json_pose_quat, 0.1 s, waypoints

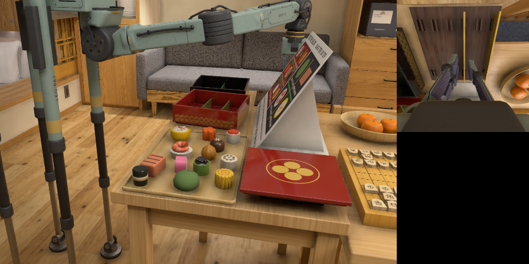R 818 253 841, 0 0 -100, 100 -1 0, 20. Base. Camera 751 -1067 1133, -18 91 -37, 98 21 2
{"arm": {"position": [0.818, 0.253, 0.841], "rotation": [0.002, 0.711, 0.704, 0.000], "gripper": 0.020}, "base": [0.000, 0.000, 0.000]}

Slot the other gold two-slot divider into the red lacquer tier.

{"arm": {"position": [0.822, 0.256, 0.801], "rotation": [0.002, 0.704, 0.710, 0.004]}}
